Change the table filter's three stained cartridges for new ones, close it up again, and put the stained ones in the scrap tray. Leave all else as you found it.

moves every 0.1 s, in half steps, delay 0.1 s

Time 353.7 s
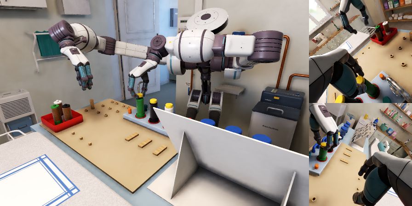C523 R419564462500600500563500422055t521521653i530596655m506595655e421535586 L481582474498600495580505560022t521463653i530421654m506419654e610527447

L501512498
L501512498
hold
hold
L498506499
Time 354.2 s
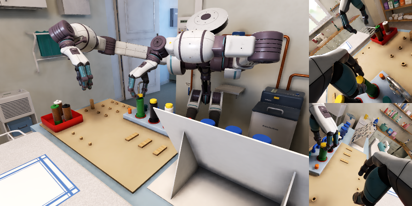C523 R419564462500600500563500422055t521521653i530596655m506595655e421535586 L481583474497600495580505560022t522463653i530421654m506420653e610527447

L498500499
L499498497
L499496497
L499494497
hold
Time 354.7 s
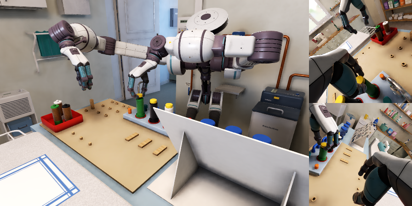C523 R419564462500600500563500422055t521521653i530596655m506595655e421535586 L481582474498600495580505560022t522463653i530421654m506419654e610527447

hold
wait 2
L501500498
L501500498502500501500e507498499
L502502496504500502500e510500498
L502502496506500502500
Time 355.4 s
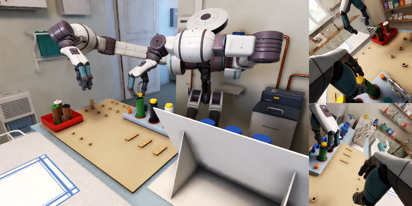C523 R419564462500600500563500422055t521521653i530596655m506595655e421535586 L481582473497600496580505560022t522463653i530421654m506419654e611527447

L501502498506500502500
L501502498506500502500
L503500499
L503500499502500501500
L503500499502500501500
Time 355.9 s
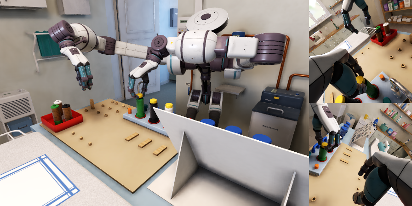C523 R419564462500600500563500422055t521521653i530596655m506595655e421535586 L481582473496600500580503560022t522463653i530421654m506419654e613529446

hold
hold
hold
L499500502
L498500504
L500502504
